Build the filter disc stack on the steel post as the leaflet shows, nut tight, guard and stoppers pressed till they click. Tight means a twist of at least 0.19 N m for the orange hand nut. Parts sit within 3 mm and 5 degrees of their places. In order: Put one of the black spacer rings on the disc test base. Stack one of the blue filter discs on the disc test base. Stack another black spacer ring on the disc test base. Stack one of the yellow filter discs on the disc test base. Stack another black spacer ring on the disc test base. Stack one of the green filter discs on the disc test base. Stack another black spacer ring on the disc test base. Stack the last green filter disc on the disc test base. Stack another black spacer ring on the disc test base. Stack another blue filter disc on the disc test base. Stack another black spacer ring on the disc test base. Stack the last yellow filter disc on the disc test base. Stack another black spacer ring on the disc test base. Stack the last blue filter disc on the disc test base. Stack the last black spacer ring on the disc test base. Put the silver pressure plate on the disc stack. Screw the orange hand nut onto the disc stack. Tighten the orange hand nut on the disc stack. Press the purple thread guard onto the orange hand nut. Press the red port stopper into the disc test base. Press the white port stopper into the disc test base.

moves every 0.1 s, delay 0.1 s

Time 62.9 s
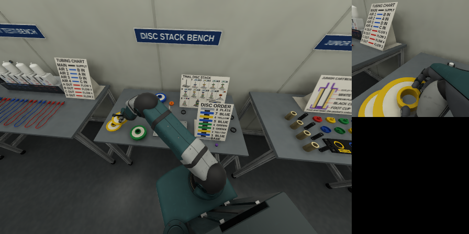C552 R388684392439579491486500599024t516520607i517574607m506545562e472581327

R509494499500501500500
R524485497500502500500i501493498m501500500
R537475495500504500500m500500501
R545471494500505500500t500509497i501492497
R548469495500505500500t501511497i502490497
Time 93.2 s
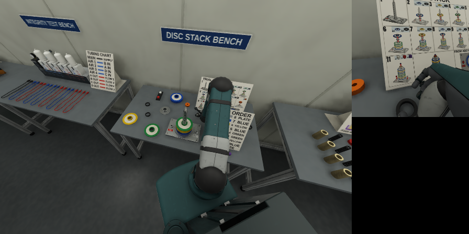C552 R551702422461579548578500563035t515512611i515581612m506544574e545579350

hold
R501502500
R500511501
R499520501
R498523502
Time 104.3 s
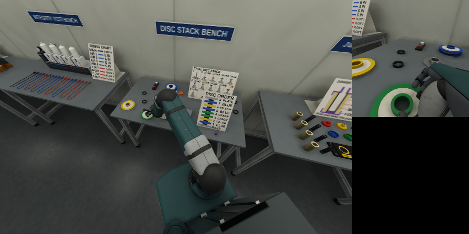C552 R435706423439579510517500599035t515512612i515581612m506544574e489594346

R494514501t500503500i500496500m500500499
R499506501t500503496i500496496m500500501
R500503500t500503500i500496499m500500499
R500503500t500510499i501491498m500500497
R500503500t501516496i502485494m500500497
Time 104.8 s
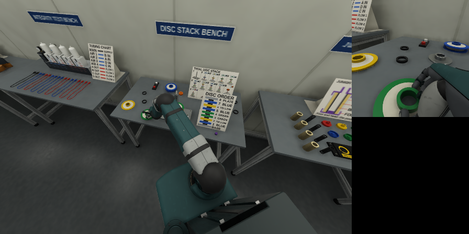C552 R433710424439579510516500599028t516516609i516576610m506544573e488598347

Rt501515495m500500497
Rt501516494i503485493m500500497
R501499500t500517495m500500497
R502489500t500520492i503483493m500500497
R504476500m500500497
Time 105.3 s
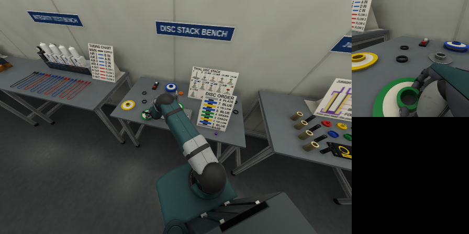C552 R433709424439579510516500599025t517519609i517574608m506544567e488597347

R512464501501502501500
R520459501500503501500t500518493i502485493m500500497
R522462502500503500500t500514495i502488495
R518469501500502500500t500516494i502486494m500501498
R510482501t501518493i503484494
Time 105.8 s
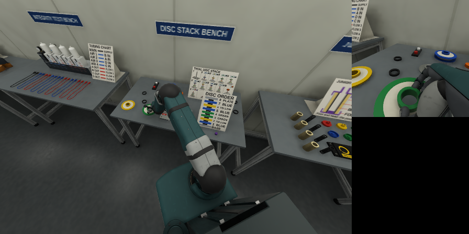C552 R442691425439578513520499598025t517519608i516574608m506544563e494580344

R503494500499501500500t501519493i503483493
hold
Rt500517494i503485494
R501497500t499513495i502489496m500501498
R508483501500501500500t499508497i501493498
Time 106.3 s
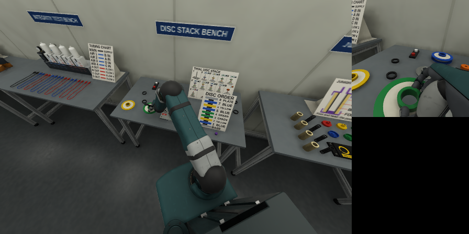C552 R443689425440579513521500598026t517519608i517574608m506545562e494578343

R516467502500502500500m500500499
R521456502500503500500t500509497
R524452502500504500500t500511497i501490497m500499501
R526451502500504500500t501513496i502488496
R527451502500504499500t500515495i502486495
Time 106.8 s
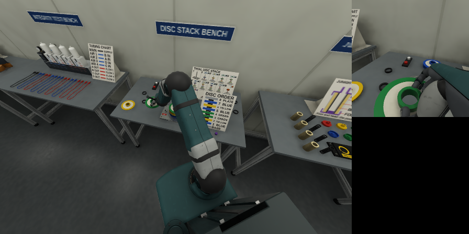C552 R453668426440578517527500596026t516519607i516574608m506545562e503562335

R529451500500504499500t501517494i503484494
R531453498500505500500t501519494i503483493
R533455497500505500500
R535456496499506500500
R537458496499506500500
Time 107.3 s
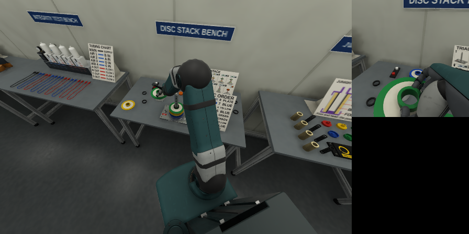C552 R468645425442578522534499594025t517519608i517575608m506545562e512549325

R540461497500507500500
R546475498500508499500
R551491498500509499500
R548508499500509500500
R540519499500507500500
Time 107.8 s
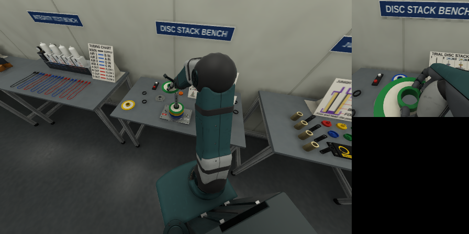C552 R493633424446578531549500587025t517519608i517575608m506545562e522540313

R524528500499504499500
R510531501
R503528501
R502523500
R501522500
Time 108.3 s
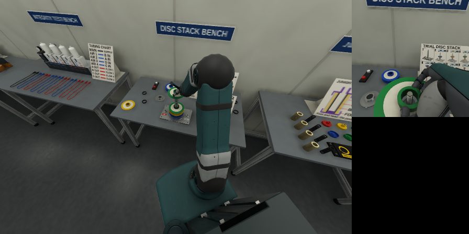C552 R499647424447579532552500586025t517519608i517575607m506545562e523544321

R501528500
R501539500
R501549500
R501552500
R501548500
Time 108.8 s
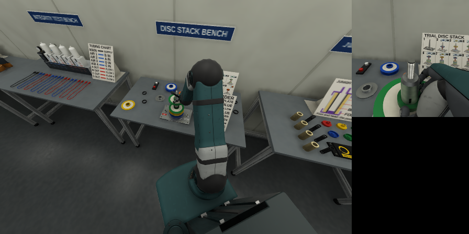C552 R499669424448579532552500586025t517519608i517574607m506545562e521555334

R501536500
R501523500
R501511500
hold
hold
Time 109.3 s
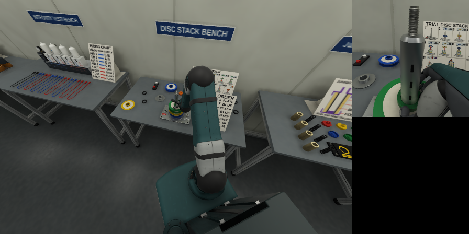C552 R499680424448579532552500586025t517519608i517574607m506545562e520562341

hold
R500499500t499510497i501491497
R500498500t500501500i500499500
R500496500t500499500i500501500
R501492499t499497501i500503500
R508482495500502501500t499495504i499505502
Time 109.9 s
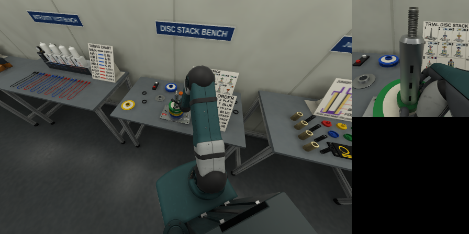C552 R499678424448579532552500586028t517517608i516576608m506545562e520561340

R515472491500503501500t498493505i499507506m500499505
R521464490499504501500t499496503m500498507
R525461492498506501500i500502503m500498508
R532460498496508502500m500500506
R537461503495510503500m500501505
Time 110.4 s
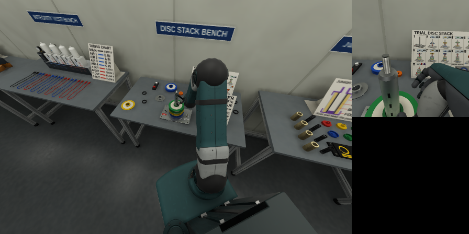C552 R511661420449579535560503580036t516511612i515582613m506543571e526548327

R541463506495511503500
R543465506495511503500i500500499
R546469506496511502500
R549473507497511501500
R552478508498510500500
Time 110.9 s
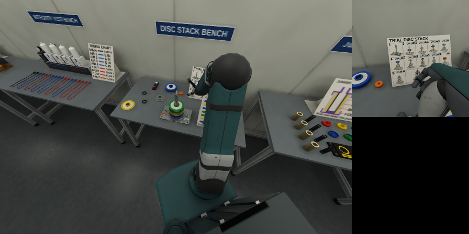C552 R533643424452579539574512566036t516511612i516582613m506544574e533542317

R554482508500510500500t500501499i500499500
R555488508501509499500
R555493508502508498500
R556498509502508497500
R556501509502508497500t499500500
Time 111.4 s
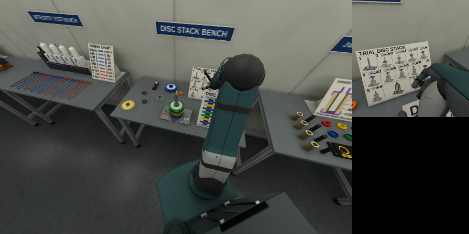C552 R561637429460579547584510554035t516512612i516581613m506544574e541543318

R556505509502508498500
R556508509502508498500
R555511509502508499500
R554514509502508499500
R554516509501508500500
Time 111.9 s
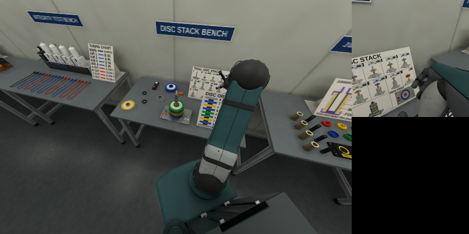C552 R589642434469578554591507542035t515512612i516581613m506544574e551551325

R553518509501508500500
R553520509501508501500
R552522509501508501500
R550525509502508501500
R549527509502507501500
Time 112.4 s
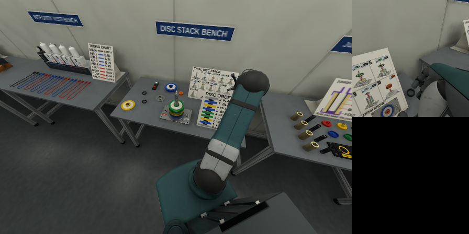C552 R613651440475577558595508530035t515512612i516581613m506544574e561562332

R546531506501507501500
R544535503501506500500
R538540500501505499500
R533544496501504499500
R525549491500502498500
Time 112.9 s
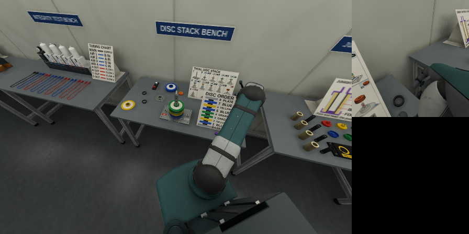C552 R637672442481577561598509520035t515512612i516581613m506544574e576585340

R518551487500501496500
R509552483500499495500
R503550481500499495500
R497544481500498496500
R495534485500498497500
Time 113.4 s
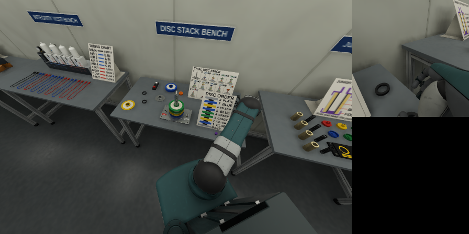C552 R641698434486578561598502521035t515512612i516581613m506544574e581600341

R497519491500499498500
hold
R500500499
hold
R500501500
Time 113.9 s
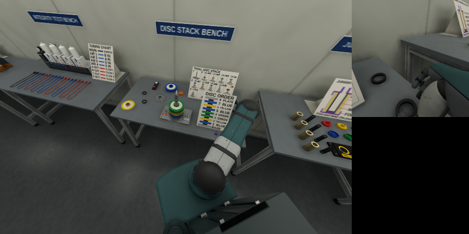C552 R641703431487578561598500522035t515512612i516581613m506544574e581602341

R500510501
R499520502
R499524503
R499520503500499500500t501502498i500499498
R500513501t500503500i500497500
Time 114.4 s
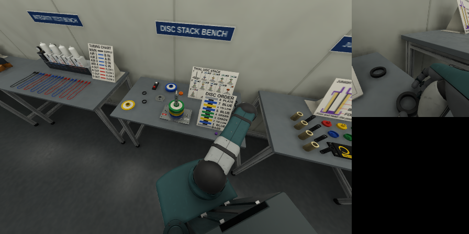C552 R640711432486579560598500522034t515513611i516581612m506544574e581610342

R500506500t501504496i500496496
R500503500500500500500t500501500i500498500
R500504500t500504500i500496499m500500498
Rt500507499i501494498m500500497
Rt500507498i501494497m500500497
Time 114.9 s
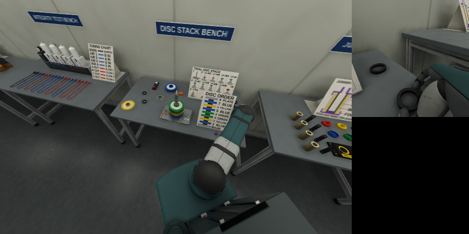C552 R640713433486579560597500522026t517518609i516575609m506544572e582612342

Rm500500497
R500500500t499507496i501494497m500500497
R500490500m500500497
R501477502t500508497i501493498m500500497
R502464507m500500497
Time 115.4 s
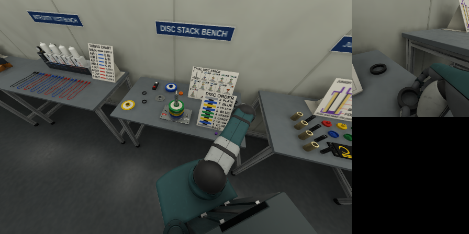C552 R640709433486579560597500522025t516519607i516574607m506544567e581608342

R503458511500499500500m500500497
R503460513
R501468510m500501497
R500481506
hold
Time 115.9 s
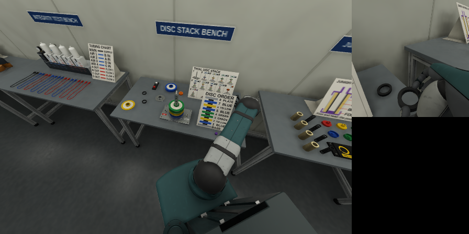C552 R641692438486579560597500523025t516519607i516574608m506545563e580598341

hold
hold
R497483504500499500500
R493464507500498500500
R489451509500498500500
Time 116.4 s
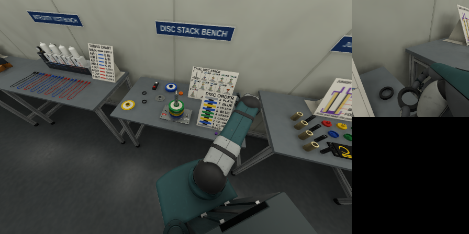C552 R640685439485579560597500524025t516519607i516574608m506545563e578593341

R487448510500497500500
R484448511500497500500
R480448510500497500500
R475450508499496500500
R470452506499496500500
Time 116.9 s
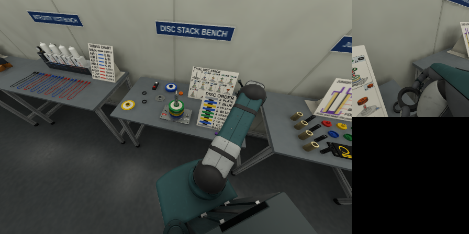C552 R631658444482579559596500529025t516519607i516574608m506545563e571576338

R462458504500495500500
R456466501500494500500
R449477497500494500500
R446487494499493501500
R444493493499493501500
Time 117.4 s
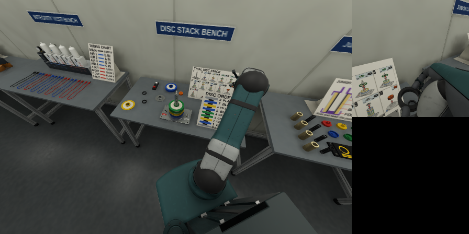C552 R608642443476579557592500539025t516519607i516574608m506545563e559560331

R443495492500492500500
R442495492500492500500
R442494492500492500500
R443493493499492501500
R443492494499491501500
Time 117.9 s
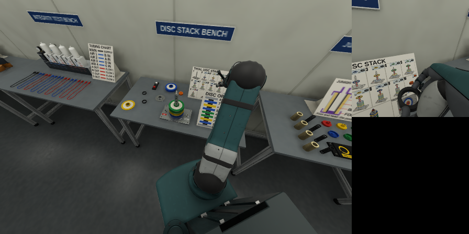C552 R582639439470579554587499550025t516519607i516574608m506545563e550551326

R443491494500491500500
R443491494500491500500
R443492494500491500500
R442493493499490501500
R442495492499490500500
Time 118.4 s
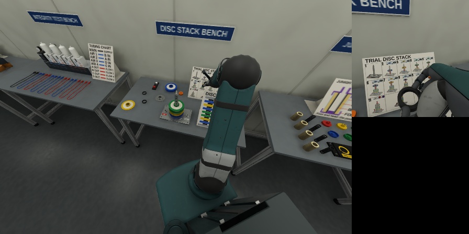C552 R550635434460579547576500565025t516519607i516574608m506545563e538543319

R442497491500490500500
R442499491500490501500
R442500491500490501500
R442502490500490500500
R443503489500489500500
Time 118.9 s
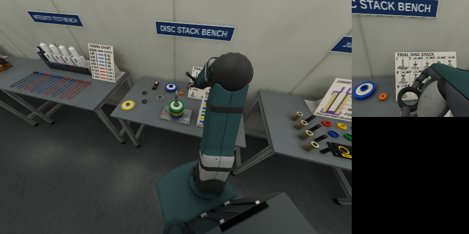C552 R524634429453579540565500576025t516519607i516574608m506545563e531541315

R443504489500489500500t502508499i501493498
R446508490500490501500
R462519493500493501500
R479530497
R492531499
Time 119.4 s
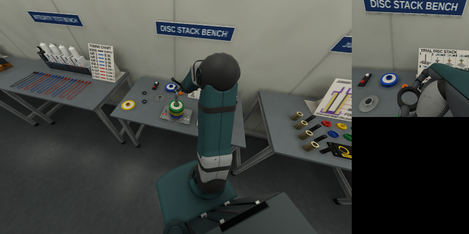C552 R500642424447579532552500585025t518519607i516574607m506545563e524542318

R497527499500499500500
R499522499
R500523500
R500532501
R500542500
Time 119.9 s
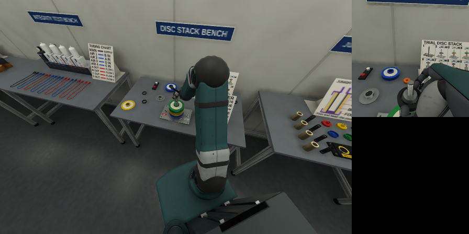C552 R499656424447579532551500586025t518519607i516574607m506545563e522548327

R500547500
R500546500
R500537500
R501524500
R501511500
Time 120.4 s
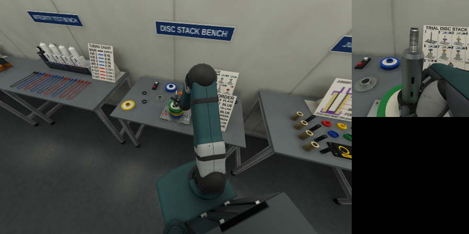C552 R499676424447579532551500586025t518520607i516574607m506545563e520560338

R501504500t500507498
hold
hold
R500499500t500504499i501496499
R500498500t500501500i500499500
